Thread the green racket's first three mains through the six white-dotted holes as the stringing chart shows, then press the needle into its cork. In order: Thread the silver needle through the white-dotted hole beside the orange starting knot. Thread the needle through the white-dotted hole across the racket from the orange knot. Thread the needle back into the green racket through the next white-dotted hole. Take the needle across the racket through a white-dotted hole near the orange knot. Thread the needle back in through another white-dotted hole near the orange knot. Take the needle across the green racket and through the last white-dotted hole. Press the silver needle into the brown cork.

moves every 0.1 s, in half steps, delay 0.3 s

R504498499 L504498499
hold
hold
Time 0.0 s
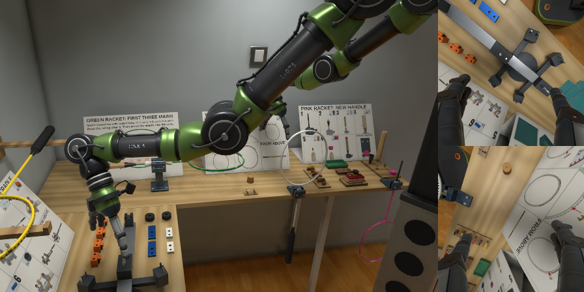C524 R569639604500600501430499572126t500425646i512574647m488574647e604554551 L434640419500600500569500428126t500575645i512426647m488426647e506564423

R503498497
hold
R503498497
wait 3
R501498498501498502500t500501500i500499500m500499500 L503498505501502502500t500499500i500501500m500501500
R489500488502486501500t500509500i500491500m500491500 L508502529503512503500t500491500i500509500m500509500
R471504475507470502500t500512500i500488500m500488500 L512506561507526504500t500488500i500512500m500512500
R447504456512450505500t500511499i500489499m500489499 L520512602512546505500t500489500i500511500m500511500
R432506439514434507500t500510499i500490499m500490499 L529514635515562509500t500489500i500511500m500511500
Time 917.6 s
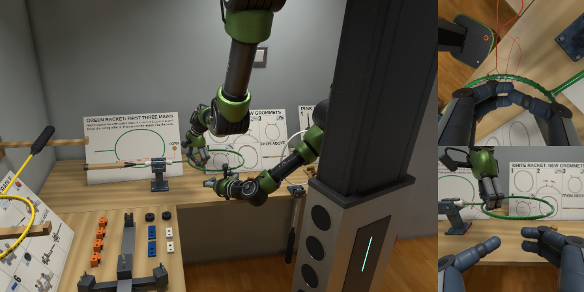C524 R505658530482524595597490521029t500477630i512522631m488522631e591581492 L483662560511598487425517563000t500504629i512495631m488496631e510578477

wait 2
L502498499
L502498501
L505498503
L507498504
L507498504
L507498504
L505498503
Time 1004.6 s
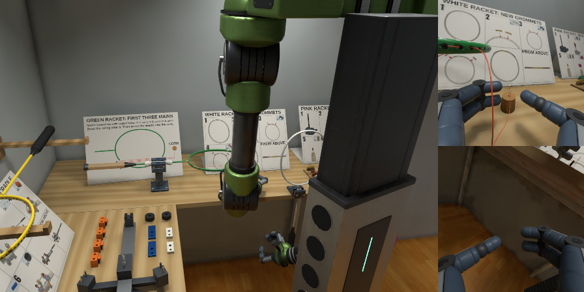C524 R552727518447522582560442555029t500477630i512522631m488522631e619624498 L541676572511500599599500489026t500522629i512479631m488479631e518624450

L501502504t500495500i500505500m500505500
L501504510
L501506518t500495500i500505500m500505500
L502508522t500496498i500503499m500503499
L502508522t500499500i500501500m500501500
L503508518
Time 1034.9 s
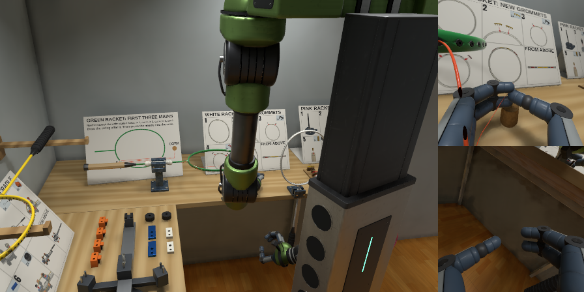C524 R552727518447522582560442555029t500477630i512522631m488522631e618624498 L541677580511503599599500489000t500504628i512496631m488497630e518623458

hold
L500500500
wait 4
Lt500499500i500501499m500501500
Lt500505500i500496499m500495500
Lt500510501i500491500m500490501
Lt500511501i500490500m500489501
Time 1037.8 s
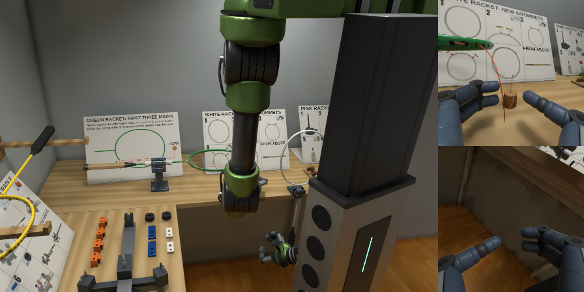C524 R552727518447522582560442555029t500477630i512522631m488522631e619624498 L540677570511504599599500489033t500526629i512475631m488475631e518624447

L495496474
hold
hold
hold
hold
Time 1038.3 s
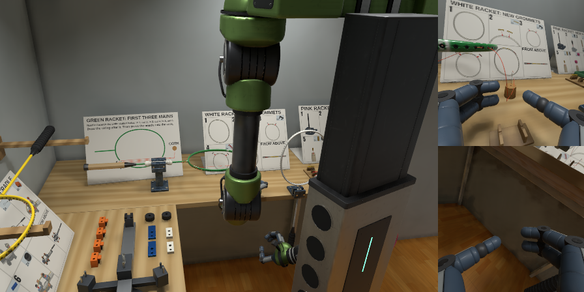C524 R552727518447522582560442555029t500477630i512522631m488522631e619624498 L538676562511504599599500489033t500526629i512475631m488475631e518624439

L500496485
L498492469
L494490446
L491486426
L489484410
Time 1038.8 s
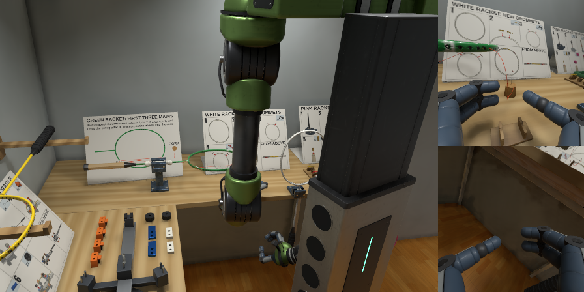C524 R552727518447522582560442555029t500477630i512522631m488522631e619624498 L538676561511504599599500489033t500526629i512475631m488475631e518624438

L488482400
L489480395
L491482395
L493482409
L495486427
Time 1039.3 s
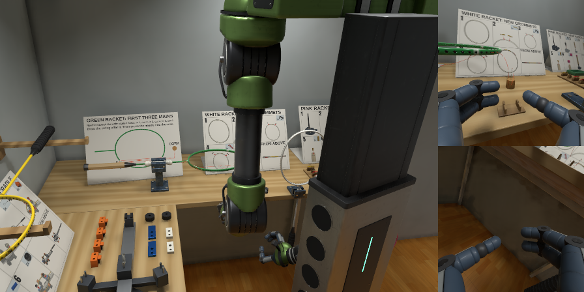C524 R552727518447522582560442555029t500477630i512522631m488522631e619624498 L536673546511504599599500489033t500526629i512475631m488475631e520622424

L496488453
L498494476
hold
hold
hold
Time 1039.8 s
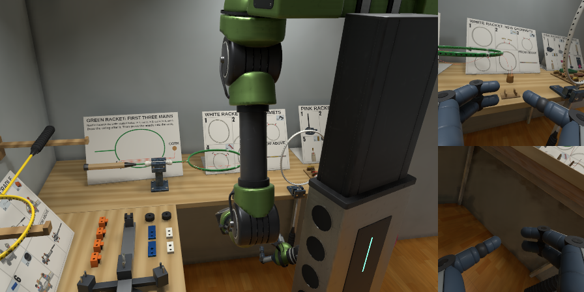C524 R552727518447522582560442555029t500477630i512522631m488522631e618624498 L535670530511504599599500489033t500526629i512475631m488475631e524618409

hold
hold
hold
hold
hold
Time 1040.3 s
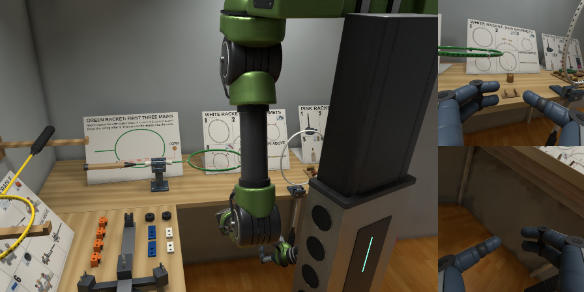C524 R552727518447522582560442555029t500477630i512522631m488522631e619624498 L535670530511504599599500489033t500526629i512475631m488475631e524617408

hold
hold
hold
hold
hold
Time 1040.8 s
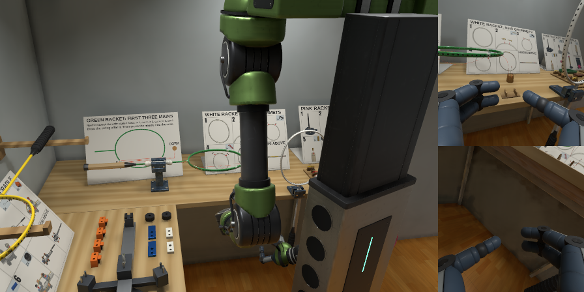C524 R552727518447522582560442555029t500477630i512522631m488522631e619624498 L535670530511504599599500489033t500526629i512475631m488475631e524617408

done
